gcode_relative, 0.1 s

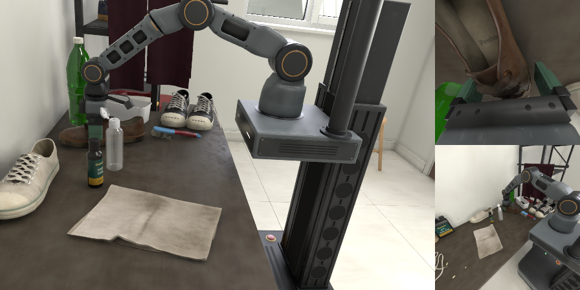R 635 -18 46, 1 0 -100, -13 99 0, 94. Camera 428 1039 498, -16 -90 -41, -99 12 12

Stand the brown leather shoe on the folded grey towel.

G91 G1 X-2.3 Y-1.3 Z0.3 A0.0 B0.0 C0.5 S93.8
